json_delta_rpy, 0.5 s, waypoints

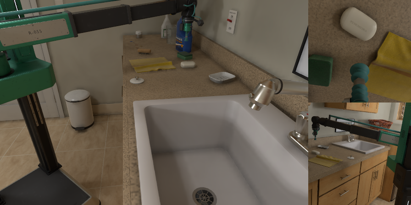R 427 854 1068, 0 0 -100, 0 -100 0, 40. Camera 1014 -212 1328, -53 70 -48, 79 61 0

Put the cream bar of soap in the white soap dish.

{"arm": {"position": {"x": 14.8, "y": 0.4, "z": -72.2}, "rotation": {"roll": 0.1, "pitch": 0.0, "yaw": 0.0}}}
